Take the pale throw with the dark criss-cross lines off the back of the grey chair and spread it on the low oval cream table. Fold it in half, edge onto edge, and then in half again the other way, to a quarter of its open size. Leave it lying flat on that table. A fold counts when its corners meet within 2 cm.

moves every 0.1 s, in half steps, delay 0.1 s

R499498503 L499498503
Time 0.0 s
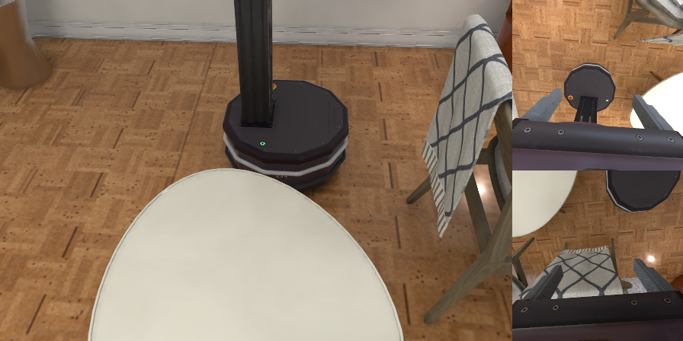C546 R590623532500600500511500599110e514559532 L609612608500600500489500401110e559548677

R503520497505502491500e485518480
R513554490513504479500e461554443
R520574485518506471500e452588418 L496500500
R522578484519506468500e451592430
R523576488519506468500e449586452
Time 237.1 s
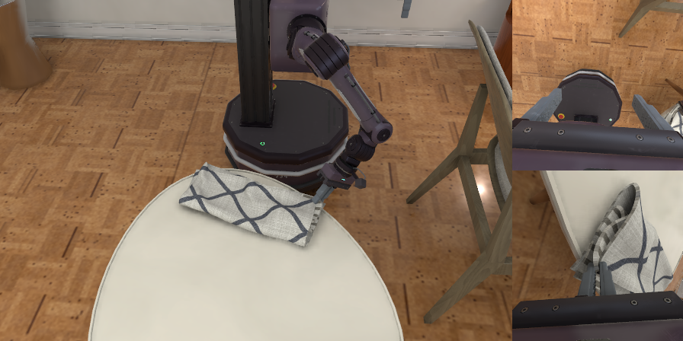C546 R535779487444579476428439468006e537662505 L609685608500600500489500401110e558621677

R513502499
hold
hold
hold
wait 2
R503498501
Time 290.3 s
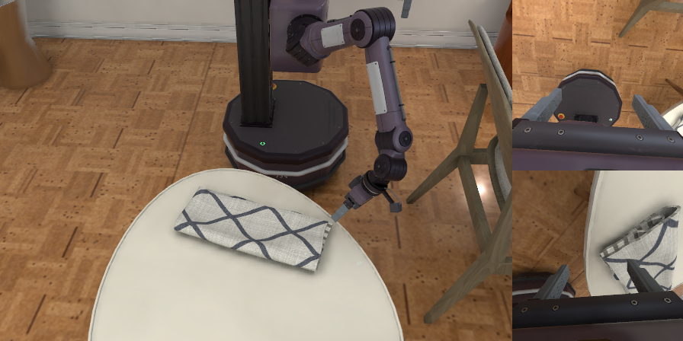C546 R552769468454589505438473426093e565652522 L609685608500600500489500401110e558621677

R503502507511468500504e503502501
R506500508513466499500e501500502
R506500508513466499503e500500500
R506502508512468502500e499500498
R506502508512468502503e499502498
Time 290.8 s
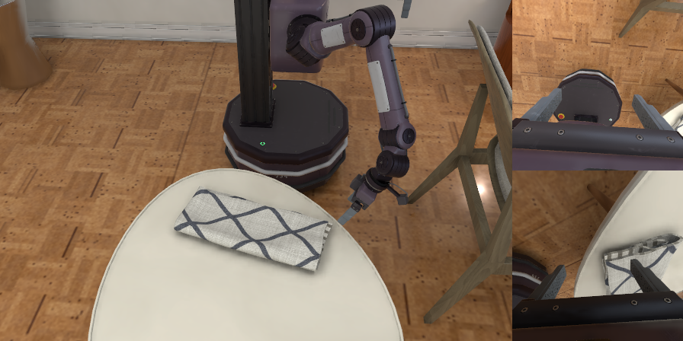C546 R554770470453588501466482408100e565651523 L609685608500600500489500401110e558621677

R506502508511468500500e499500498
R508502508511466500504e497500499
R505502507512466502500e497500497
R506502508512468502503e496502495
R506502508513468499500e494500496
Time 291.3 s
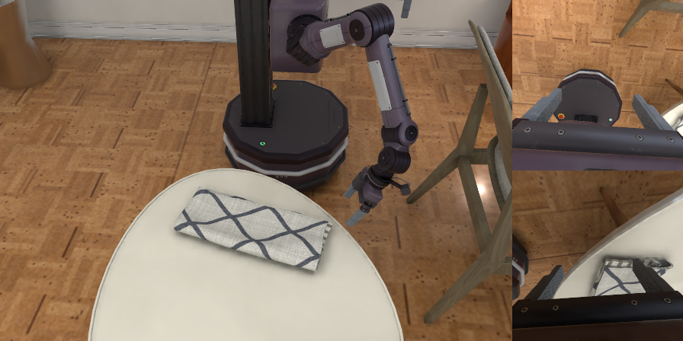C546 R556771472453588495497493400110e564650522 L609685608500600500489500401110e558621677

R506502508511470500500e494500496
R504500505506482499500e497502497
hold
R498498501500500500500
hold
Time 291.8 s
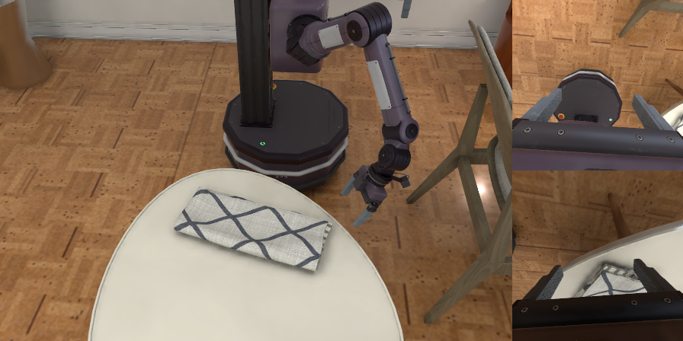C546 R557772473454589493515500401110e562650522 L609685608500600500489500401110e558622676

R498500501499500503489
R502508495500508511500e518530486
R508516488499516518478e531558476
R509522485499520522500e543572479
R507522486499520522467e548580486
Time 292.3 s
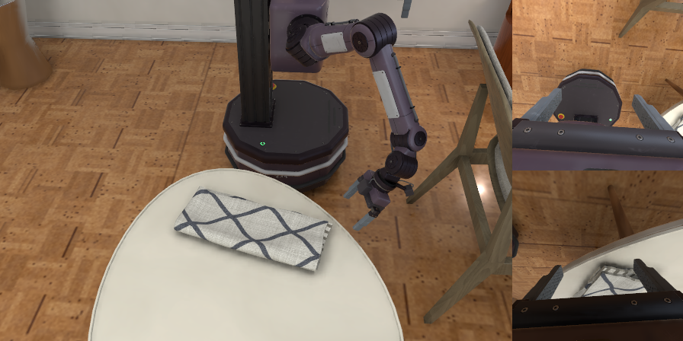C546 R559775470443582498505501400096e569660518 L609685608500600500489500401110e558621677

R507520486499518522500e550584494
R508518488500516520500e545580503
R507510495500510511500
hold
hold
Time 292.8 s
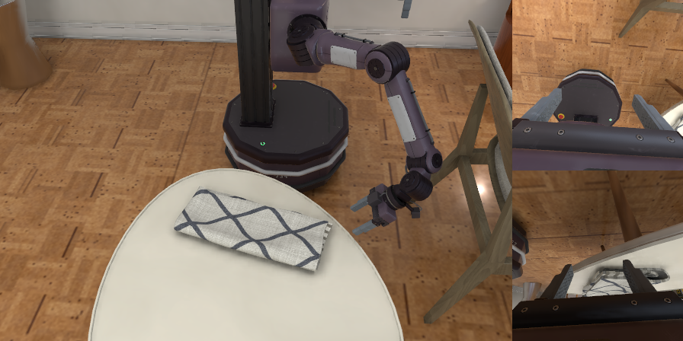C546 R560779468432573505493501400077e577675518 L609685608500600500489500401110e558621677

R498498501
hold
hold
R498464516497504488507e462452488
R498428531495508478513e420404482
R499416539495508474500
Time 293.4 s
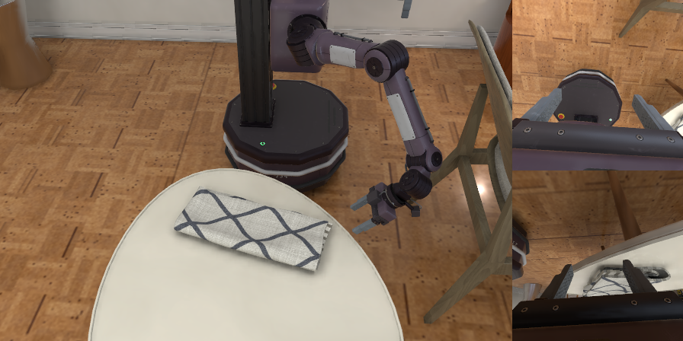C546 R560774470437578506491500400077e568664516 L609685608500600500489500401110e558621677

R499418539496508476520
R499416539496508476500
R499414539495508474520
R497412540495510474500
R498410542497510473507e382458524
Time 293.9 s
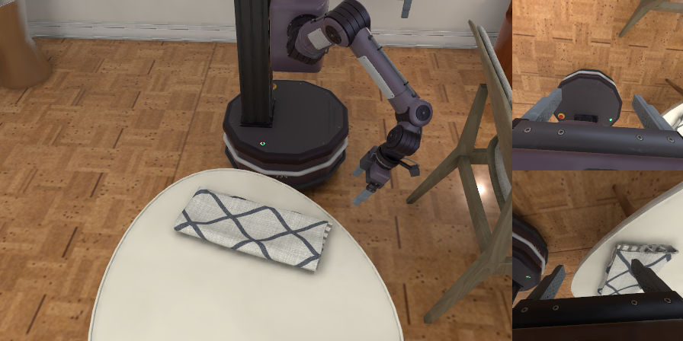C546 R560751481459591505483498401103e539641521 L609685608500600500489500401110e558621676

R500408541497508473500e371484513
R501410539495508474500e383494521
R501434528497508482500e426494525
R499470513
R502494504502500499500
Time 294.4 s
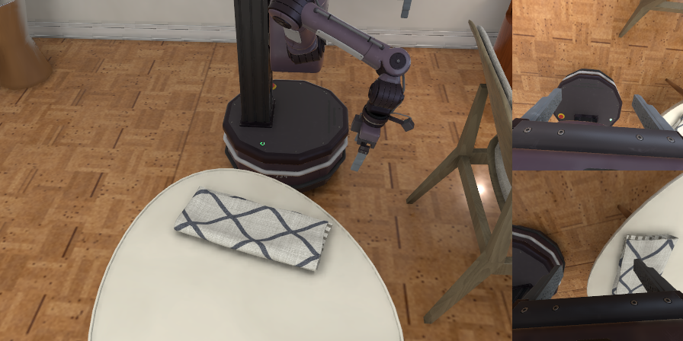C546 R560730490481598504476499403110e513637526 L609685608500600500489500401110e558622676

hold
R498498501
hold
hold
hold
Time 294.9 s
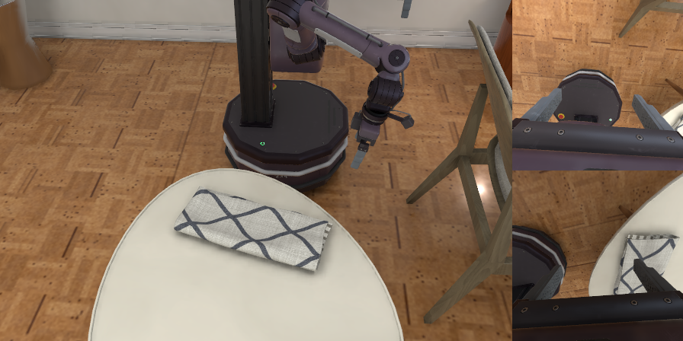C546 R560731490480598505476500403110e513637526 L609685608500600500489500401110e558622676

hold
hold
hold
hold
hold
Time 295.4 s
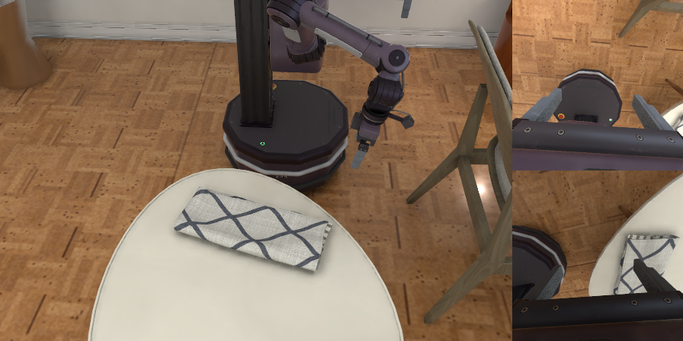C546 R560731490480598505476500403110e513637526 L609685608500600500489500401110e558622676

hold
hold
hold
hold
hold
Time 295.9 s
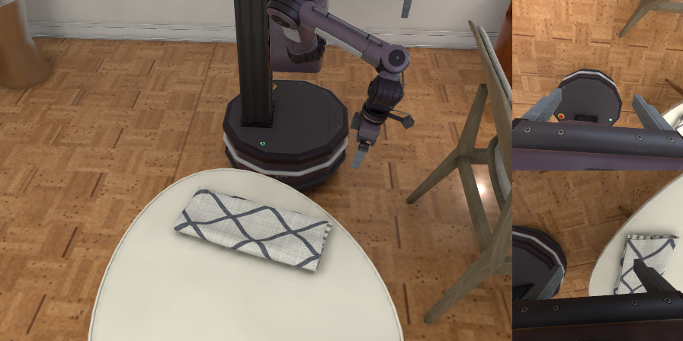C546 R560731490480598505476500403110e513637526 L609685608500600500489500401110e558622676

done
